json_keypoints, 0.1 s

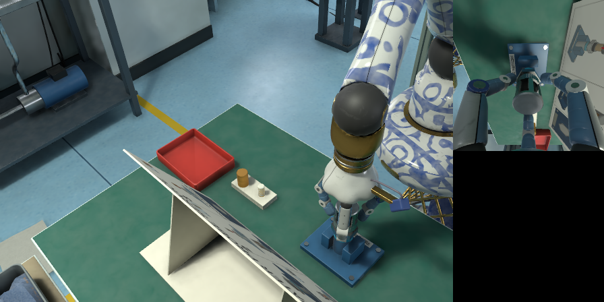R 472 176 953, 0 0 -100, 97 -25 0, 47, tips 0 -32 146, 27 16 147, -27 15 147. Camera 823 553 1616, -26 -67 -69, -89 44 -10
{"arm": {"points": [472.3, 176.3, 1072.7, 439.7, 184.5, 952.8, 504.1, 167.8, 952.6], "thumb": [0.0, -31.5, 146.5], "index": [27.2, 15.7, 146.6], "middle": [-26.8, 15.4, 146.5]}}

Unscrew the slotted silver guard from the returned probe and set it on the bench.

{"arm": {"points": [472.4, 176.2, 1073.4, 447.9, 199.1, 953.5, 496.0, 153.5, 953.3], "thumb": [0.0, -30.9, 146.9], "index": [27.5, 15.4, 147.0], "middle": [-26.4, 15.2, 145.8]}}
